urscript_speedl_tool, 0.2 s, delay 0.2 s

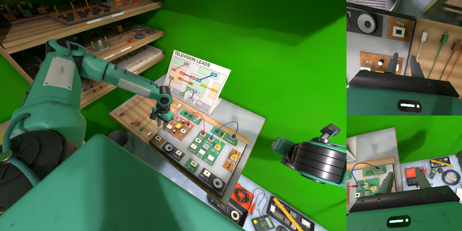R 397 456 222, 39 77 50, 79 0 -62, 55. L -64 630 451, -10 99 -13, -79 0 62, 31. Base. Head 32 50. Camera 708, 0 77 64, 100 0 0

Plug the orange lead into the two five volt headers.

speedl(in_tool([0.000, -0.003, -0.001, 0.00, 0.00, 0.00]), a=5) # right
rq_move(128) # right
speedl(in_tool([0.057, 0.261, 0.026, 0.01, 0.75, 0.01]), a=5) # left
rq_move(195) # left
set_base([0.000, 0.000, 0.00])
set_head([0.00, 0.00])
